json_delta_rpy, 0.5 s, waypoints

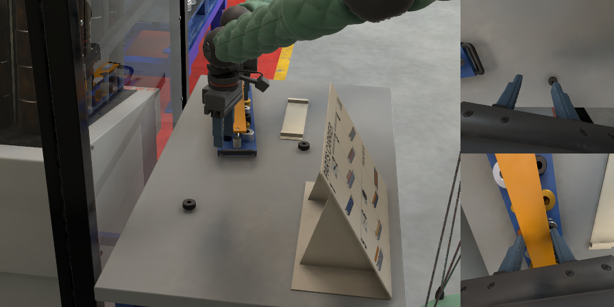R 775 -125 82, 0 0 -100, -99 -13 0, 44. L 757 285 164, 0 0 -100, 25 97 0, 50. Base. Camera 564 1798 939, 10 -87 -47, -99 -12 1

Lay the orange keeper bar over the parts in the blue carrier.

{"right": {"position": {"x": -1.0, "y": 0.5, "z": -20.8}, "grip": 0.27}}
